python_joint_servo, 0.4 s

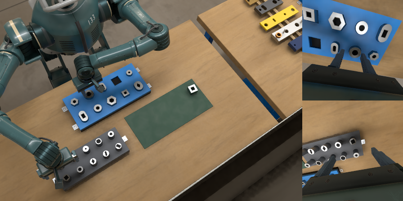R joints 106 43 -96 69 -81 98 -154, 556 -309 132, 0 0 -100, 1 -100 0, 110. L joints 106 4 -94 109 -76 82 -76, 301 -65 76, 1 -1 -100, 1 -100 1, 50. Torso joints 256. Base. Camera 882 -210 1253, -31 27 -91, 53 84 6
right.servo_j([1.846, 0.746, -1.682, 1.212, -1.407, 1.715, -2.683])
right.gripper.move(0.110)
left.servo_j([1.859, 0.070, -1.632, 1.896, -1.319, 1.439, -1.328])
left.gripper.move(0.050)
torso.move(0.256)
base.move(0.000, 0.000, 0.000)

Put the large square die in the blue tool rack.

left.servo_j([1.845, 0.312, -1.638, 1.981, -1.323, 1.482, -1.499])
